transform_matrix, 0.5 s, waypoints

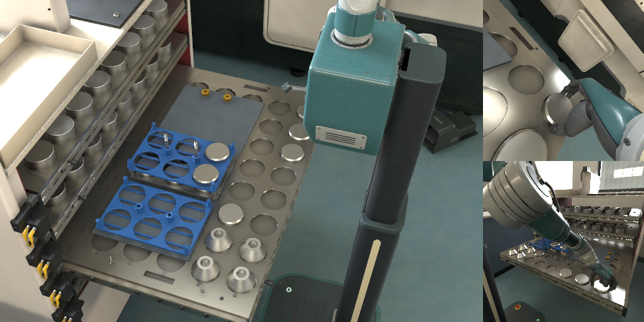R 184 -513 27, 0 0 -100, 23 -97 0, 68, tips 15 6 125, 24 90 126, 6 89 125, -10 40 58, -21 41 53. Base. Camera -23 999 1394, 19 -66 -73, -96 -29 1
matrix: 0.973 0.230 -0.001 0.184 0.230 -0.973 0.000 -0.513 -0.001 0.000 -1.000 0.027; gripper: 0.068; thumb: 0.015 0.006 0.125; index: 0.024 0.090 0.126; middle: 0.006 0.089 0.125; ring: -0.010 0.040 0.058; little: -0.021 0.041 0.053
base: 0.000 0.000 0.000

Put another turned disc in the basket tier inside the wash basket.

matrix: 0.939 0.344 0.003 0.234 0.344 -0.939 0.000 -0.464 0.002 0.001 -1.000 0.088; gripper: 0.053; thumb: 0.017 0.041 0.119; index: 0.023 0.072 0.125; middle: 0.006 0.073 0.123; ring: -0.010 0.042 0.056; little: -0.021 0.042 0.051
